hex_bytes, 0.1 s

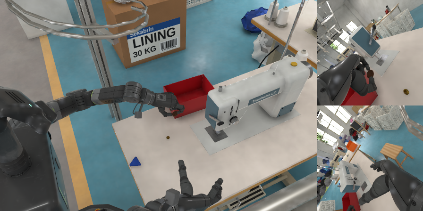R 73 646 320, 24 24 94, 86 39 -32, 96, tips 15 -12 123, 21 106 124, 4 106 125, -13 107 122, -28 104 102. L 21 859 710, 39 92 7, -92 38 6, 13, tips 18 -27 107, 18 -65 108, 6 -45 64, -10 -42 58, -22 -41 52. Camera 1726, -5 75 67, 100 6 0

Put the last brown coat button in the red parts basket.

8008008008008008000008008008008008008008008008008008008008008008007877987B08E07C27D2FFF800800800800800800800800800800800800800800800
